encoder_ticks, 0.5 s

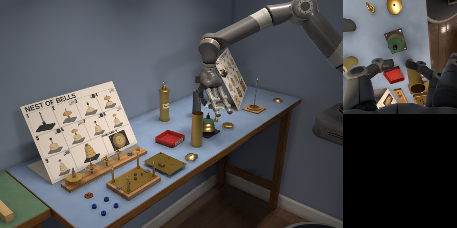R joints -8 40 38 86 -47 75 -137, 569 335 148, 0 0 -100, -97 23 0, 27, tips 0 -26 157, 30 125 156, 0 24 160, -30 124 158. Torso joints 755. Camera -372 1380 701, 69 -61 -39, -66 -75 0
1957,2498,2477,3025,1515,2904,488,27,0,-26,157,30,125,156,0,24,160,-30,124,158,755

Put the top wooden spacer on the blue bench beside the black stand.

1986,2506,2473,3047,1521,2863,483,27,0,-27,157,30,125,157,0,24,160,-30,125,156,755
